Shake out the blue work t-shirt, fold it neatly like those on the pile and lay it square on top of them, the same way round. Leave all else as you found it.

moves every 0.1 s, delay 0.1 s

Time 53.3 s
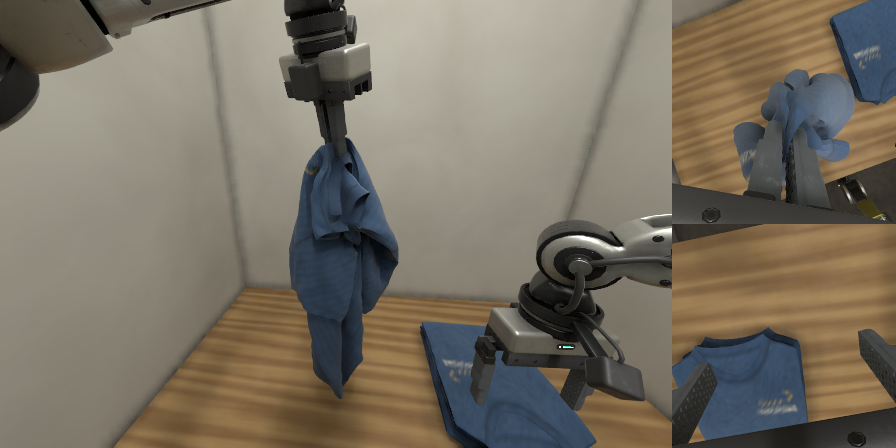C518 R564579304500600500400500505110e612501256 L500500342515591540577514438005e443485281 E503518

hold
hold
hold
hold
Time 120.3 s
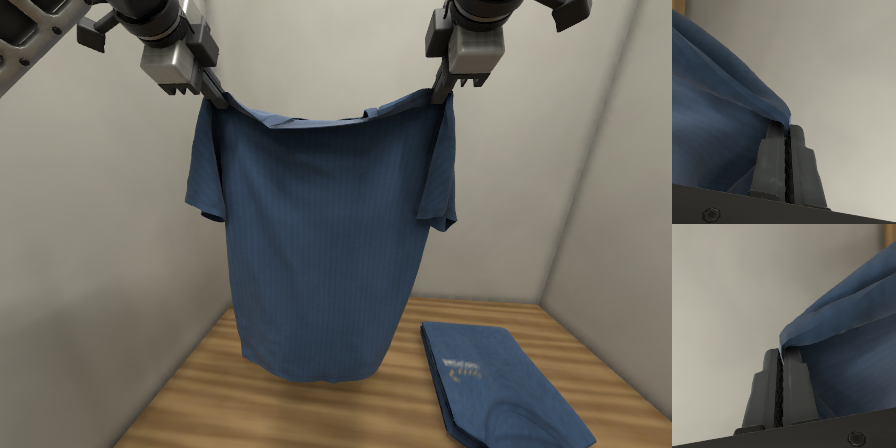C518 R541480353507551585495586449002e587488269 L449480361507551586505414551003e407506285 E503518

R504414549533500497500 L503418545533500496500e525481504
R504431536527500497500 L502433533527500498500
R501480509509500499500 L500480508509500500500
R498543477485500502500 L496541476485500502500
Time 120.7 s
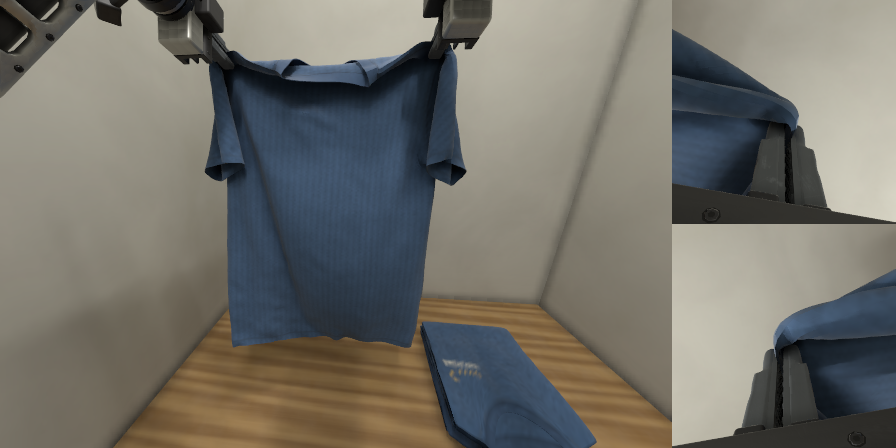C518 R542456366508523597498597477002e579486271 L450457374509523597502403523003e415500285 E503518

R496584455468500503500e528508493 L493581454468499503500
R497567463474500502500 L494564463474500503500
R500519488491500500500 L498518489491500501500
R503457524515500499500 L505458523515500498500
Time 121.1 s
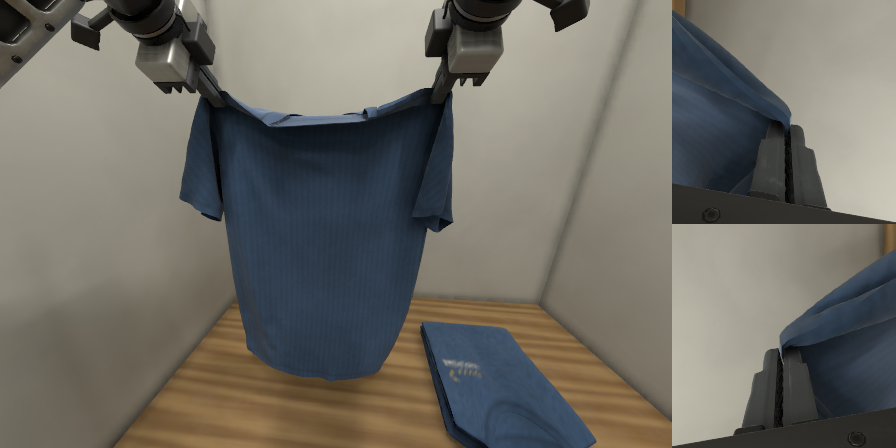C518 R541480353507551586496586449002e587488269 L448480361507551586505414550003e407506284 E503518

R505416546533500497500e473491506 L509417544532500497500e529480505
R504433535527501497500e479492504 L506434533527500498500
R501479508509500498500 L502480508510500500500
R497542475484500501500 L499542477485500501500
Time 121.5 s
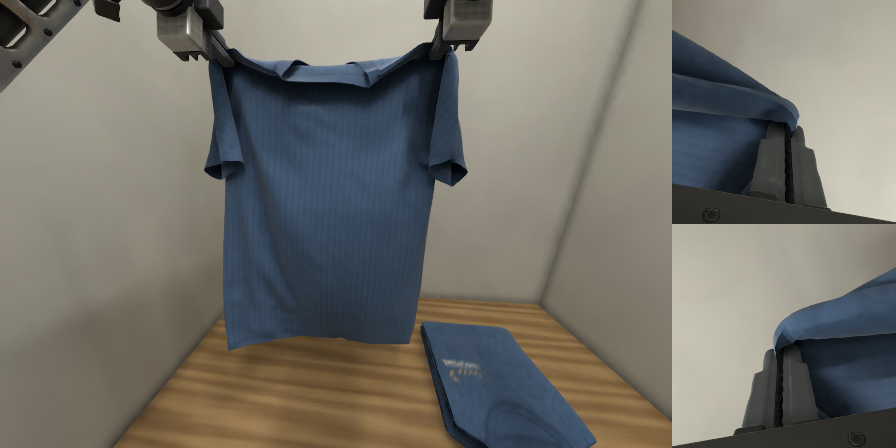C518 R542456366508523597498597477002e580486271 L450457373508522597502403522003e414500285 E503518

R496583453467500503500e527509493 L498583456467500503500
R498565462474500502500e519507495 L498566464473500503500
R500526484488500501500e506502498 L499527485
L500505498496500500500
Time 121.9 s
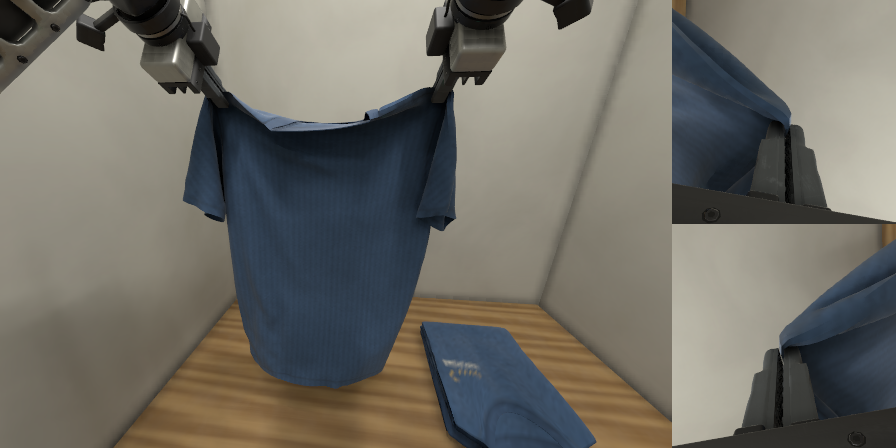C518 R542480353507551585496586449002e588488269 L449480361507551586505414551003e407506284 E503518

hold
R500500500
hold
hold
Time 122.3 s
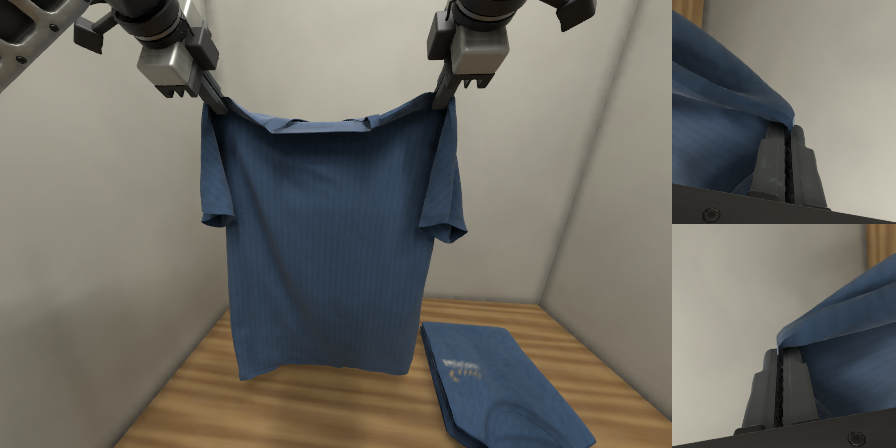C518 R542480353507553584496585447002e587488269 L449481361507553585504415553003e407505284 E503518

hold
hold
hold
hold
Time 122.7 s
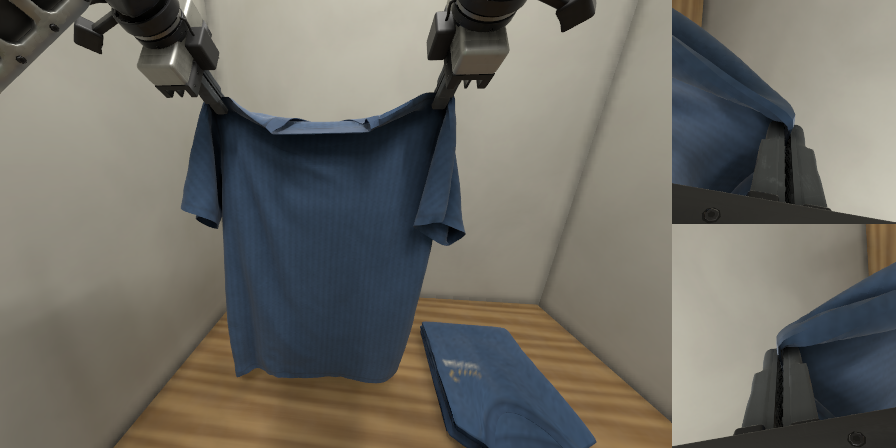C518 R542480353507553585496585447002e587488269 L449481361507553585504415553003e407505284 E503518

hold
hold
hold
hold
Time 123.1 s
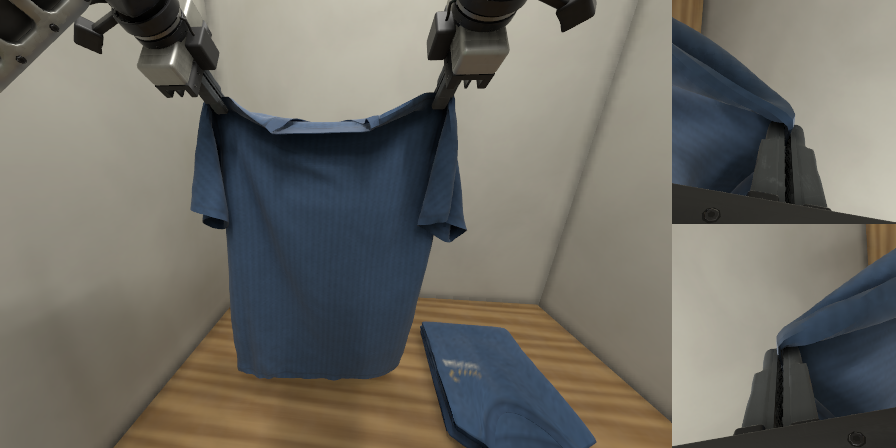C518 R542480353507553585496585447002e587488269 L449481361507553585504415553003e407505284 E503518

hold
hold
hold
hold
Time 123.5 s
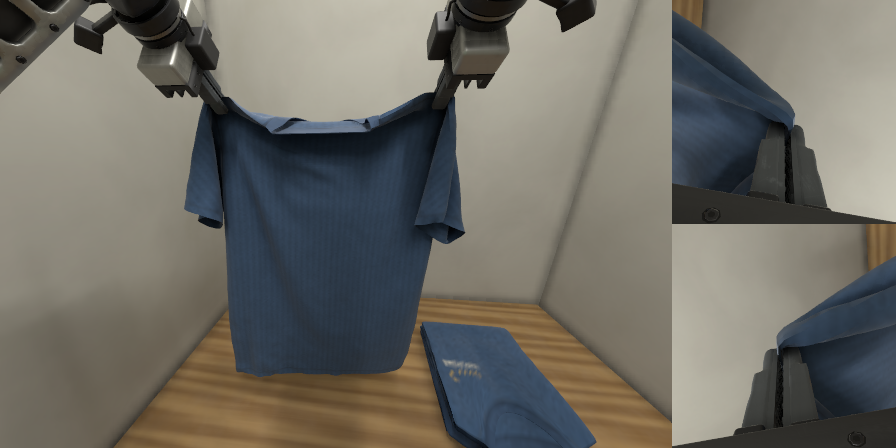C518 R542480353507553585496585447002e587488269 L449481361507553585504415553003e407505284 E503518

hold
hold
hold
hold
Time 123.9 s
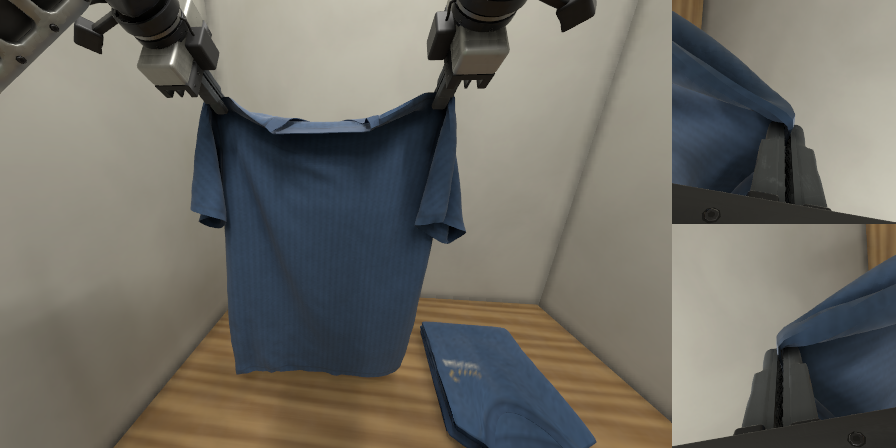C518 R542480353507553585496585447002e587488269 L449481361507553585504415553003e407505284 E503518

hold
hold
hold
hold
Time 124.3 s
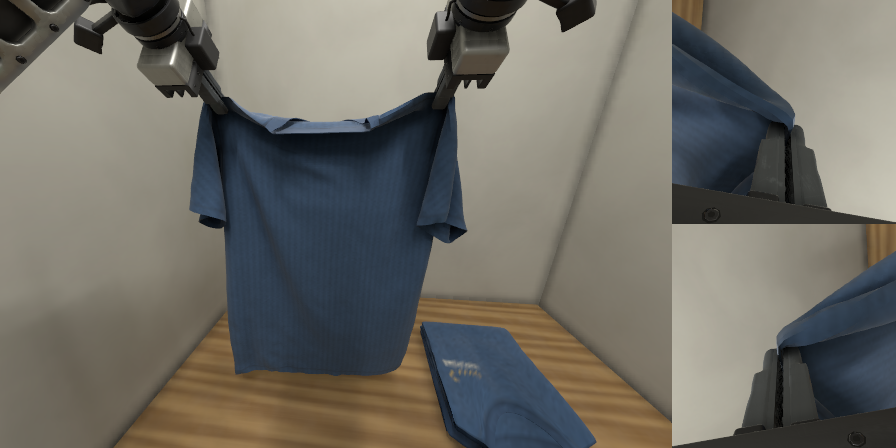C518 R542480353507553585496585447002e587488269 L449481361507553585504415553003e407505284 E503518

hold
hold
hold
hold
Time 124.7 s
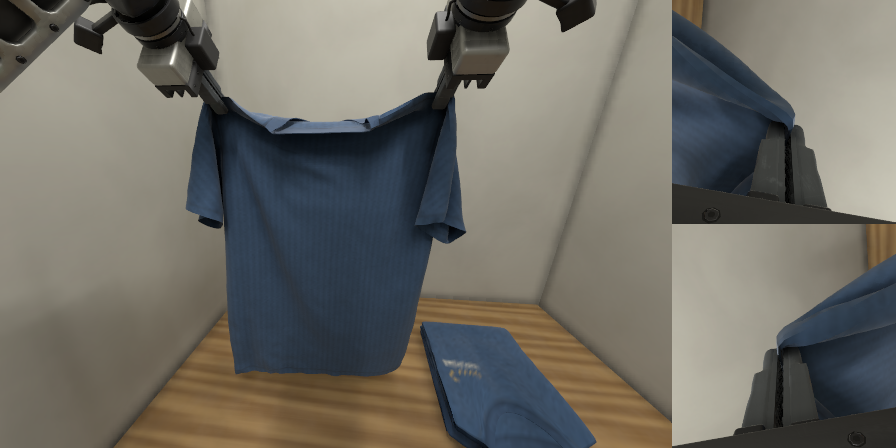C518 R542480353507553585496585447002e587488269 L449481361507553585504415553003e407505284 E503518

hold
hold
hold
hold
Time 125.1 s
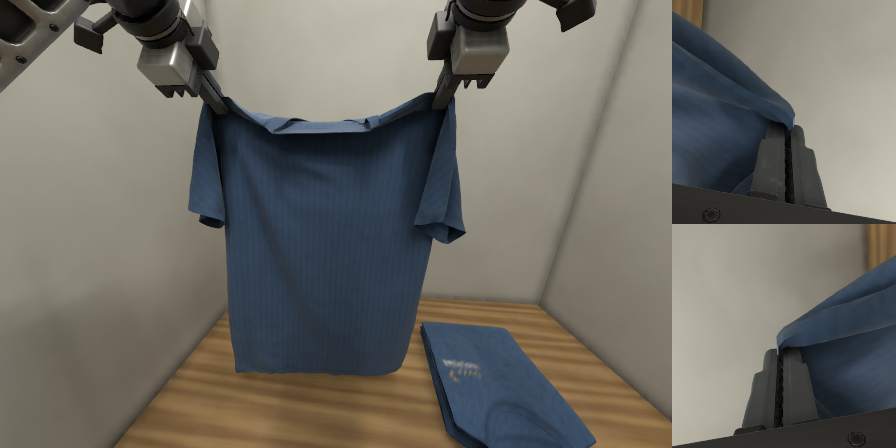C518 R542480353507553585496585447002e587488269 L449481361507553585504415553003e407505284 E503518

hold
hold
hold
hold
hold
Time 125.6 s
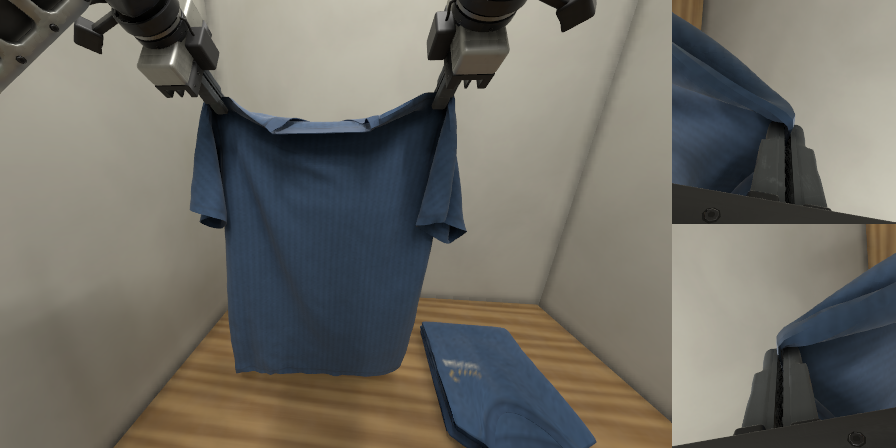C518 R542480353507553585496585447002e587488269 L449481361507553585504415553003e407505284 E503518

hold
hold
hold
Le504504505
Le508510511
